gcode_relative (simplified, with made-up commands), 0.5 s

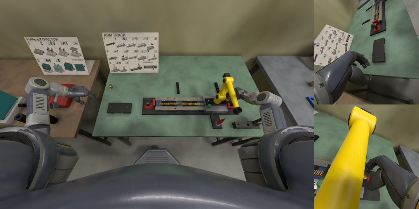R 473 -466 113, 6 22 -97, 97 -26 0, 29, tips 15 25 124, 24 69 125, 6 69 125, -10 41 66, -21 39 59. L 443 429 133, 0 0 -100, -50 86 1, 32, tips 15 -23 125, 24 -70 125, 6 -70 126, -10 -40 66, -21 -39 59. Base. Head 0 62. Camera 97 1 746, 47 0 -88, 0 -100 0

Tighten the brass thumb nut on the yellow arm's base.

T1 G91 G1 X0.1 Y0.0 Z-0.2 A-0.2 B0.0 C2.5 S30.9
T1 M100 (thumb) -0.2 -1.2 0.0
T1 M100 (index) -0.2 1.3 0.4
T1 M100 (middle) -0.2 1.2 -0.1
T2 G91 G1 X0.2 Y-0.4 Z0.1 A0.0 B0.0 C0.0 S32.5
